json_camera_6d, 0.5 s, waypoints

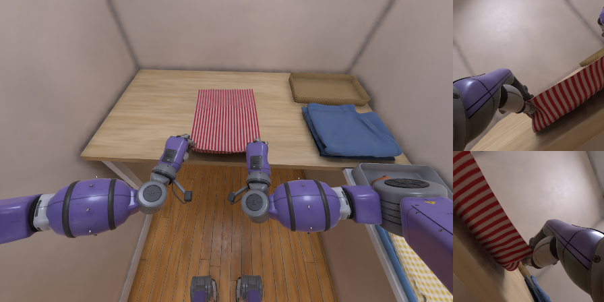R 113 -14 560, 37 -29 88, -20 -95 -23, 0, tips 14 40 125, 25 47 125, 8 48 125, -10 43 56. L -127 -21 565, 16 -20 97, -13 97 22, 0, tips 15 -41 126, 25 -50 125, 9 -52 127, -10 -43 56. Base. Head 0 54. Camera 1314, 0 -58 -81
{"right": {"position": [0.113, -0.014, 0.560], "rotation": [-0.907, 0.089, 0.411, -0.198, -0.953, -0.231], "gripper": 0.000, "thumb": [0.014, 0.040, 0.125], "index": [0.025, 0.047, 0.125], "middle": [0.008, 0.048, 0.125], "ring": [-0.010, 0.043, 0.056]}, "left": {"position": [-0.127, -0.021, 0.565], "rotation": [0.979, 0.165, -0.122, -0.134, 0.965, 0.224], "gripper": 0.000, "thumb": [0.015, -0.041, 0.126], "index": [0.025, -0.050, 0.125], "middle": [0.009, -0.052, 0.127], "ring": [-0.010, -0.043, 0.056]}, "base": [0.000, 0.000, 0.000], "head": [-0.001, 0.948]}

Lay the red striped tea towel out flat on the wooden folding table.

{"right": {"position": [0.112, 0.023, 0.567], "rotation": [-0.907, 0.089, 0.412, -0.197, -0.953, -0.230], "gripper": 0.000, "thumb": [0.017, 0.064, 0.116], "index": [0.020, 0.039, 0.121], "middle": [0.005, 0.038, 0.120], "ring": [-0.010, 0.042, 0.056]}, "left": {"position": [-0.128, 0.017, 0.571], "rotation": [0.979, 0.165, -0.122, -0.134, 0.965, 0.224], "gripper": 0.000, "thumb": [0.017, -0.068, 0.115], "index": [0.020, -0.038, 0.120], "middle": [0.005, -0.039, 0.120], "ring": [-0.010, -0.043, 0.056]}, "base": [0.000, 0.000, 0.000], "head": [-0.001, 0.947]}
